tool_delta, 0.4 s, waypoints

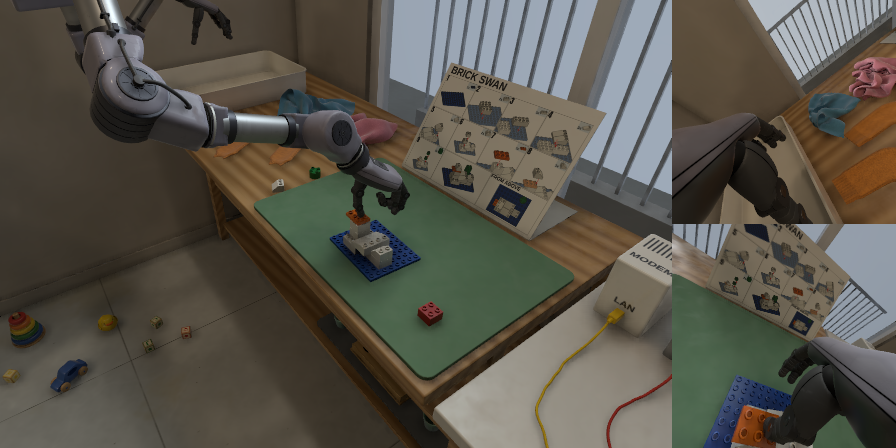R 82 535 770, 0 100 0, 96 0 29, 55, tips 15 11 124, 24 81 125, 5 82 125, -11 40 66, -27 38 60. L -398 369 1490, 0 100 0, -82 0 -58, 96, tips 15 12 123, 26 -105 124, 5 -106 125, -16 -106 122, -40 -102 103. Base. Camera 631, -1 60 80, 100 1 0

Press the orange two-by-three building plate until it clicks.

R500499509500500500499t500500500i500500500m500500500r500500500l500500501 L499500500t500500500i500500500m500500500l500500500 B500500500
